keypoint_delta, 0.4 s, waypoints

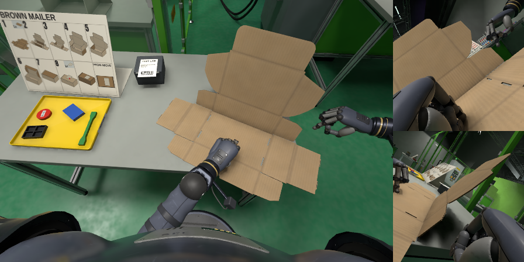R 432 524 338, -55 81 21, -68 -58 45, 0, tips 28 52 84, 17 51 125, 6 44 78, -10 40 73, -24 38 70. L 137 565 267, 43 77 48, -49 64 -59, 0, tips 21 -44 80, 17 -50 125, 6 -44 74, -10 -40 66, -22 -39 60. Camera 1375, 0 85 53, 100 0 0

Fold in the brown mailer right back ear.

R497503501494496500495495500t493493497i500497499m501499497r500501493l501500490 L501508503498502497499503497t501500500i500498500m500500500r500500500l500500501
